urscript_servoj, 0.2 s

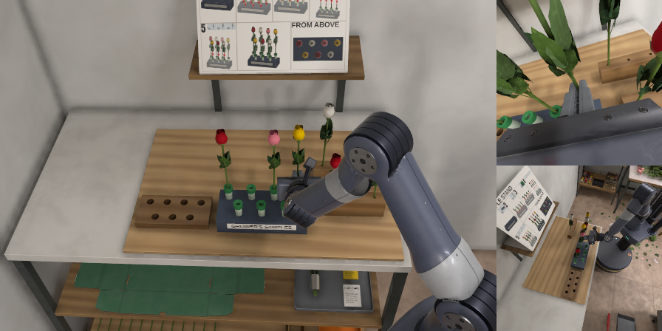R joints -8 47 99 71 -47 -35, 611 -76 955, 66 -60 -45, -67 -74 0, 4. Torso joints 529. Base. Camera -80 624 2014, 55 -42 -72, -65 -76 -5
servoj([-0.1423, 0.8249, 1.7364, 1.2417, -0.8139, -0.6170])
rq_move(245)
set_torso([0.529])
set_base([0.000, 0.000, 0.0000])

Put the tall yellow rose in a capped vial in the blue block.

servoj([-0.1404, 0.8416, 1.7344, 1.2264, -0.8178, -0.5977])
rq_move(255)
set_base([0.000, 0.000, -0.0001])
